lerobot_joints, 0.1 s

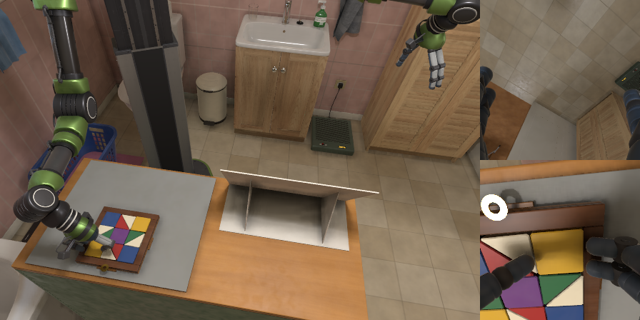R joints 18 20 74 40 -85 101, 599 -313 35, 0 1 -100, -50 -87 -1, 46, tips 0 -32 129, 12 31 131, -12 31 131. L joints 45 90 1 -29 -110 -48, 546 753 388, 10 10 -99, -99 0 -10, 126, tips 0 75 145, 12 -74 147, -12 -74 147. Torso joints 755. Base. Camera 1108 -77 897, -60 26 -75, 36 93 3
{"right_j1.pos": 18.0, "right_j2.pos": 19.6, "right_j3.pos": 73.8, "right_j4.pos": 39.6, "right_j5.pos": -84.9, "right_j6.pos": 101.3, "right_grip.pos": 36, "right_thumb_x.pos": 0.0, "right_thumb_y.pos": -31.8, "right_thumb_z.pos": 128.9, "right_index_x.pos": 11.5, "right_index_y.pos": 31.2, "right_index_z.pos": 131.0, "right_middle_x.pos": -11.5, "right_middle_y.pos": 30.9, "right_middle_z.pos": 130.8, "left_j1.pos": 44.9, "left_j2.pos": 89.6, "left_j3.pos": 1.1, "left_j4.pos": -29.0, "left_j5.pos": -110.4, "left_j6.pos": -48.0, "left_grip.pos": 100, "left_thumb_x.pos": 0.0, "left_thumb_y.pos": 75.2, "left_thumb_z.pos": 145.4, "left_index_x.pos": 11.5, "left_index_y.pos": -74.1, "left_index_z.pos": 146.5, "left_middle_x.pos": -11.5, "left_middle_y.pos": -74.1, "left_middle_z.pos": 146.5, "t1.pos": 754.8, "forward.pos": 0.0, "left.pos": 0.0, "turn_left.pos": 0.0}

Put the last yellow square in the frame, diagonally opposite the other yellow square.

{"right_j1.pos": 17.9, "right_j2.pos": 19.6, "right_j3.pos": 76.9, "right_j4.pos": 39.4, "right_j5.pos": -87.3, "right_j6.pos": 103.4, "right_grip.pos": 36, "right_thumb_x.pos": 0.0, "right_thumb_y.pos": -32.0, "right_thumb_z.pos": 128.9, "right_index_x.pos": 11.5, "right_index_y.pos": 31.4, "right_index_z.pos": 131.0, "right_middle_x.pos": -11.5, "right_middle_y.pos": 31.4, "right_middle_z.pos": 130.8, "left_j1.pos": 44.9, "left_j2.pos": 89.6, "left_j3.pos": 1.1, "left_j4.pos": -29.0, "left_j5.pos": -110.4, "left_j6.pos": -48.0, "left_grip.pos": 100, "left_thumb_x.pos": 0.0, "left_thumb_y.pos": 75.2, "left_thumb_z.pos": 145.4, "left_index_x.pos": 11.5, "left_index_y.pos": -74.1, "left_index_z.pos": 146.5, "left_middle_x.pos": -11.5, "left_middle_y.pos": -74.1, "left_middle_z.pos": 146.5, "t1.pos": 754.9, "forward.pos": 0.1, "left.pos": 0.0, "turn_left.pos": 0.0}
